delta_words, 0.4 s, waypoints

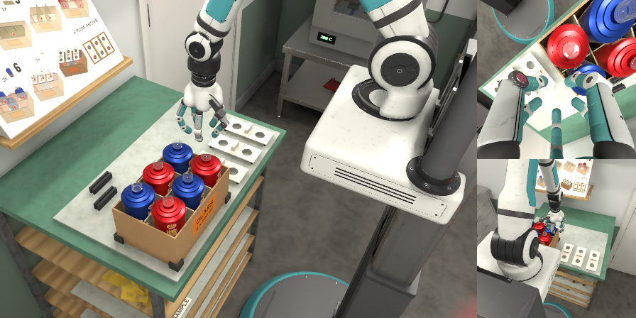R -48 740 884, -1 100 -1, -89 0 45, 56, tips 0 -36 146, 34 -11 147, 21 29 146, -21 29 146, -33 -11 146. Base. Camera 967, 4 69 72, 100 -6 0

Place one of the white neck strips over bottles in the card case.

R right 41 down 111 away 56 tipaway 0 close 1t500500500i500500500m499500501r501499501l500500500 B500500500
